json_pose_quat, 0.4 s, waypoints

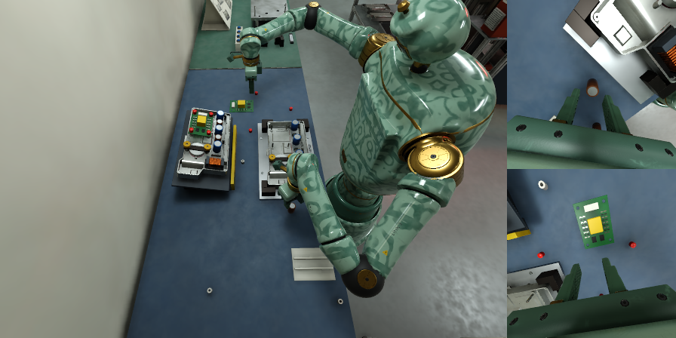R 520 -330 128, -1 1 -100, 0 -100 -1, 37. L 379 208 80, 0 0 -100, -86 -51 0, 39. Base. Camera 504 557 819, 1 -55 -84, -100 0 -1
{"right": {"position": [0.520, -0.330, 0.128], "rotation": [0.003, -1.000, 0.000, 0.003], "gripper": 0.037}, "left": {"position": [0.379, 0.208, 0.080], "rotation": [0.002, -0.868, 0.496, 0.000], "gripper": 0.039}, "base": [0.000, 0.000, 0.000]}

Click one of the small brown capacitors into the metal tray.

{"right": {"position": [0.521, -0.330, 0.129]}, "left": {"position": [0.377, 0.208, 0.047], "rotation": [0.001, -0.866, 0.500, 0.000]}}
